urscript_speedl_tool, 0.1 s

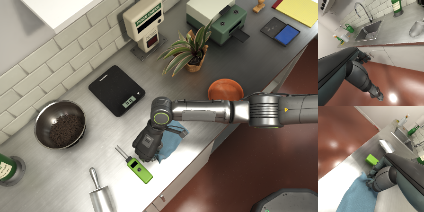R -103 1074 296, 5 100 7, -62 9 -78, 2, tips 17 41 149, 26 61 150, 5 60 149, -15 58 145, -33 60 130. L -79 885 -274, 0 100 0, 100 0 -2, 114, tips 18 13 147, 25 -124 148, 5 -124 149, -15 -125 145, -33 -123 122. Camera 2009, -7 90 42, 100 8 0

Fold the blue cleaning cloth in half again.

speedl(in_tool([0.002, -0.057, -0.085, -0.63, 0.02, 0.00]), a=5) # right
rq_move(255) # right
set_thumb([0.005, 0.049, -0.041]) # right
set_index([-0.004, -0.029, -0.020]) # right
set_middle([0.002, -0.015, -0.011]) # right
set_ring([0.000, 0.000, 0.000]) # right
set_little([0.000, 0.000, 0.000]) # right
speedl(in_tool([0.000, 0.000, 0.000, 0.00, 0.00, 0.00]), a=5) # left
rq_move(0) # left
set_thumb([0.000, 0.000, 0.000]) # left
set_index([0.000, 0.000, 0.000]) # left
set_middle([0.000, 0.000, 0.000]) # left
set_ring([0.000, 0.000, 0.000]) # left
set_little([0.000, 0.000, 0.000]) # left
